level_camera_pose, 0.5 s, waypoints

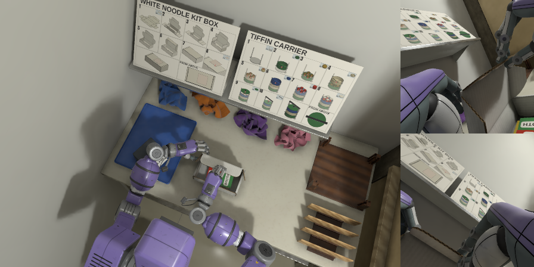R 70 1341 403, 39 53 75, 24 -85 47, 0, tips 14 35 125, 22 49 125, 4 50 125, -12 54 121. L 0 1405 486, 62 79 -2, -75 58 -31, 47, tips 14 -16 124, 21 -78 125, 4 -77 125, -13 -76 122. Base. Camera 2332, 0 92 39, 100 1 0
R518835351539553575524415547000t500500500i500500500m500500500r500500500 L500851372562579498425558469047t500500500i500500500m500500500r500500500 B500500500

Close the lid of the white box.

Rt503508498i499495498m500498499 L506852369561579498426556463049t501505500i500498501m500501500r500501500
